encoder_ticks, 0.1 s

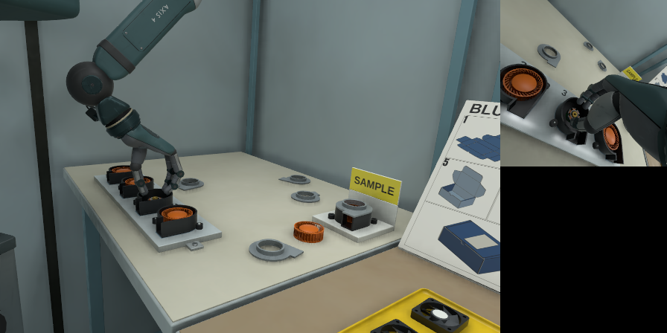R joints 43 84 139 -80 0, 249 -155 53, 0 0 -100, 73 -68 0, 30, tips 15 24 124, 24 69 126, 6 69 125. Torso joints 914. Base. Camera -354 -562 286, 92 31 -24, 33 -94 5
2536,3000,3628,1142,2050,30,15,24,124,24,69,126,6,69,125,914,0,0,2048

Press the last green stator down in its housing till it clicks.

2537,2999,3628,1142,2050,27,15,27,124,24,66,126,6,66,125,914,0,0,2048
